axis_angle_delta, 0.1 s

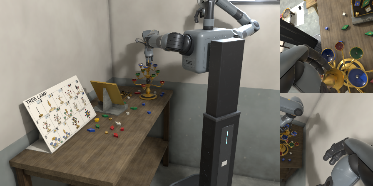R 422 -291 643, 0 1 -100, 99 16 1, 58, tips 17 10 123, 27 84 124, 6 84 124, -13 40 66. L 684 36 318, 37 -22 -90, 85 -32 42, 41, tips 17 -17 124, 26 -75 125, 6 -76 125, -13 -41 63. Base. Camera -1132 1182 810, 81 -48 -34, -51 -86 -2

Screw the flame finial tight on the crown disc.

right position: 0.0 0.0 0.0; gripper: 5.7; thumb: 0.0 0.1 0.0; index: 0.0 -0.1 0.0; middle: 0.0 0.0 0.0; ring: 0.0 0.0 0.0
left position: -0.1 -0.2 0.3; rotation: 0.00 0.02 1.00 23.5; gripper: 4.1; thumb: 0.0 -0.1 0.0; index: 0.0 0.0 0.0; middle: 0.0 0.0 0.0; ring: 0.0 0.1 0.3
base: 0.0 0.0 0.0
